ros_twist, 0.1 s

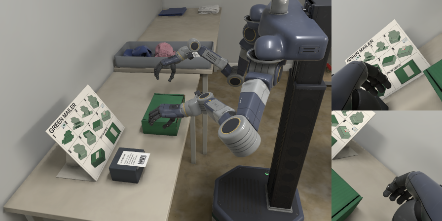R 543 -167 144, 28 20 -94, 90 28 33, 52, tips 15 13 124, 21 80 126, 4 81 125, -13 81 121, -28 83 109. L 480 215 130, 52 2 -85, -85 -5 -52, 42, tips 15 -19 124, 21 -75 125, 4 -75 125, -12 -76 122, -27 -78 109. Base. Camera 205 1098 812, 22 -80 -56, -97 -21 -8

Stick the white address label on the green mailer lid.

right_twist: {linear: {x: -0.079, y: -0.011, z: 0.025}, angular: {x: -0.33, y: -0.18, z: -0.60}}
right_gripper: {position: 0.052}
right_thumb: {thumb_x: 0.000, thumb_y: 0.000, thumb_z: 0.000}
right_index: {index_x: 0.000, index_y: 0.000, index_z: 0.000}
right_middle: {middle_x: 0.000, middle_y: 0.000, middle_z: 0.000}
right_ring: {ring_x: 0.000, ring_y: 0.000, ring_z: 0.000}
right_little: {little_x: 0.000, little_y: 0.000, little_z: 0.000}
left_twist: {linear: {x: -0.065, y: 0.222, z: 0.006}, angular: {x: -0.04, y: -0.51, z: -0.04}}
left_gripper: {position: 0.042}
left_thumb: {thumb_x: 0.000, thumb_y: 0.000, thumb_z: 0.000}
left_index: {index_x: 0.000, index_y: 0.000, index_z: 0.000}
left_middle: {middle_x: 0.000, middle_y: 0.000, middle_z: 0.000}
left_ring: {ring_x: 0.000, ring_y: 0.000, ring_z: 0.000}
left_little: {little_x: 0.000, little_y: 0.000, little_z: 0.000}
cmd_vel: {linear: {x: 0.000, y: 0.000}, angular: {z: 0.00}}
